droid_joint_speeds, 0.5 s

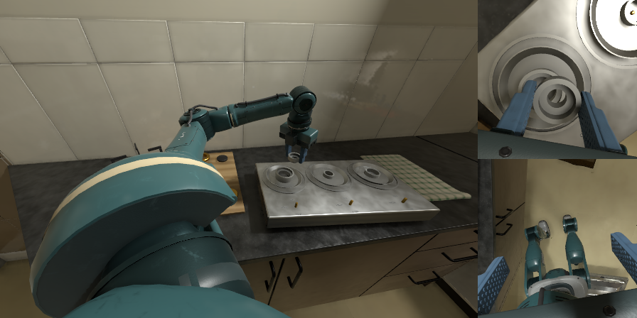R joints 140 21 -98 71 -47 114 -124, 403 -107 479, 0 0 -100, 0 -100 0, 110. L joints 83 68 -71 97 82 -95 37, 490 395 178, 18 3 -98, 18 -98 0, 45. Torso joints 410. Base. Head 60 34. Camera 73 77 496, 41 72 -56, 87 -50 0

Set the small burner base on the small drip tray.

[0.00, 0.00, 0.00, 0.01, 0.00, -0.01, 0.01, 0.00, 0.05, -0.72, -0.11, -0.81, -0.18, 0.10, -0.10, 0.68, 0.003, 0.000, 0.000, 0.000, 0.00, 0.00]
